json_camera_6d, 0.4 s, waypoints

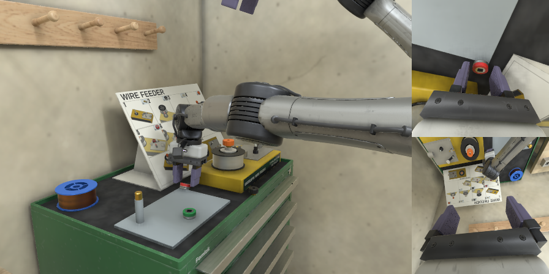R 82 -325 777, -29 87 39, -50 21 -84, 94. L -54 118 881, -8 98 16, -92 -13 37, 42. Base. Camera 351, -1 -97 -23
{"right": {"position": [0.082, -0.325, 0.777], "rotation": [0.818, 0.436, -0.376, -0.500, 0.212, -0.840], "gripper": 0.094}, "left": {"position": [-0.054, 0.118, 0.881], "rotation": [-0.387, 0.118, -0.914, -0.919, -0.134, 0.372], "gripper": 0.042}, "base": [0.000, 0.000, 0.000]}

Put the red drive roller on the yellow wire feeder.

{"right": {"position": [0.083, -0.325, 0.778], "rotation": [0.818, 0.436, -0.376, -0.500, 0.213, -0.839], "gripper": 0.094}, "left": {"position": [-0.055, 0.126, 0.881], "rotation": [-0.389, 0.122, -0.913, -0.918, -0.132, 0.374], "gripper": 0.042}, "base": [0.000, 0.000, 0.000]}
